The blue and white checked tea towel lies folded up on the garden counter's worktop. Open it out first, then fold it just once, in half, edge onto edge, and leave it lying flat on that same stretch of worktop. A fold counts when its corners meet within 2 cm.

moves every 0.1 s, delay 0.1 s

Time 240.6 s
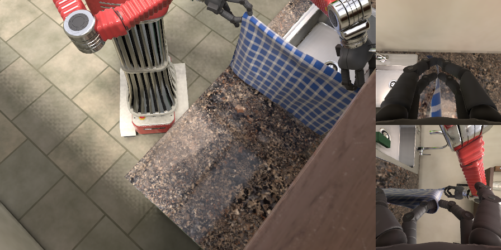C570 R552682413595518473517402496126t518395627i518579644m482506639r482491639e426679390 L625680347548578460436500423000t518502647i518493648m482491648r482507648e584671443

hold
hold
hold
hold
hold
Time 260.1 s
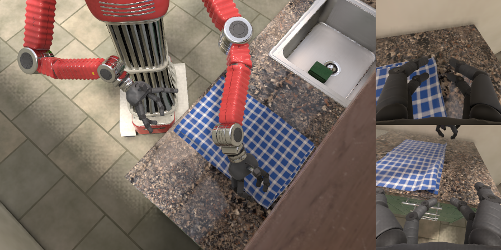C570 R478746351571550450448490415126t518396628i518579644m482533646r482489647e360735400 L560744284544568441420500440040t518528646i518472647m482472647r482528647e544695400

R490488501498499502500 L513482552506497506500
R490488501497499502500 L514482554506497506500
R491488501497498502500 L515483553506497506500
R491488500498498501500 L515483553507497505500
R491488500498498501500 L514483553507497505500
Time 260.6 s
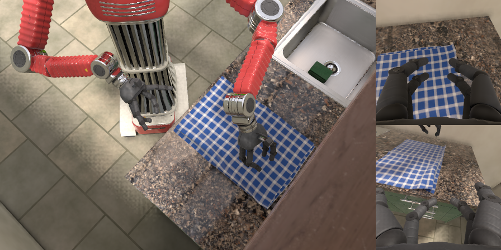C570 R473740351571550450451484414126t518396628i518579644m482533646r482489647e354730399 L567736312540577450423498436040t518528646i518472647m482472647r482528647e571689421

R491488501498499501500 L513483552506497506500
R491488501498499502500 L515483554506497506500
R491488501498498502500e490488497 L515483554507497506500
R491488501498498502500e490488497 L514483553507497506500
R490488500498498502500e490490498 L513483552506496506500
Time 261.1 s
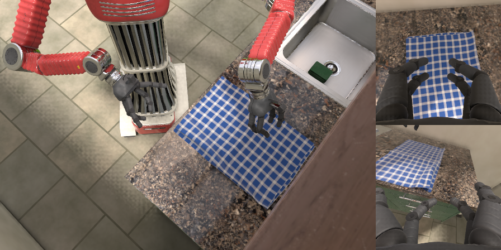C570 R469735351571550450453481414126t518396628i518579644m482533646r482489647e351727398 L573729336535584459426498432040t518528646i518472647m482472647r482528647e582686437

R491489500498499502500e490492499 L514483553506496505500
R491488501497499501500 L514483552506497505500
R491488501497499501500 L515483553507497506500
R491488501498498502500 L515483553507497506500
R491488500498498502500 L515483554506497506500
